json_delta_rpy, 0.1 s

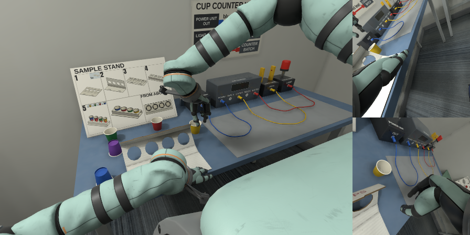R 494 -76 124, -17 -1 -99, 33 -94 -5, 12, tips 13 22 104, 13 57 105, 5 36 63. L 329 31 -4, -11 -6 -99, -69 72 4, 25, tips 46 -87 62, 22 -120 81, 4 -129 86. Base. Camera 53 185 444, 80 -31 -51, -38 -93 -4

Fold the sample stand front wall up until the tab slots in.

{"right": {"position": {"x": -0.2, "y": -1.7, "z": -1.0}, "rotation": {"roll": 1.3, "pitch": 2.3, "yaw": -3.0}}, "left": {"grip": 0.12}}
